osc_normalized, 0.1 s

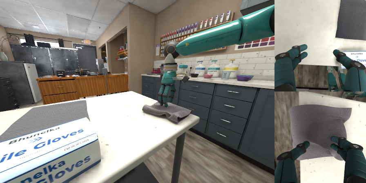R 455 -422 904, 0 0 -100, -20 98 0, 56, tips 0 -37 145, 12 36 147, -12 36 146. L 498 290 1102, 30 0 -95, 1 -100 0, 70, tips 0 44 146, 12 -42 147, -12 -43 147. Head -34 14. Camera 184 -53 1063, 80 -55 -25, -56 -83 0

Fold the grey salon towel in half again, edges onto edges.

[0.000, 0.000, -0.013, 0.000, 0.000, 0.000, 0.10, 0.000, 0.000, 0.000, 0.000, 0.000, 0.000, 0.000, 0.000, 0.000, 0.000, 0.000, 0.000, 0.000, 0.000, 0.000, -0.10, 0.000, 0.000, 0.000, 0.000, 0.000, 0.000, 0.000, 0.000, 0.000, 0.000, 0.000]
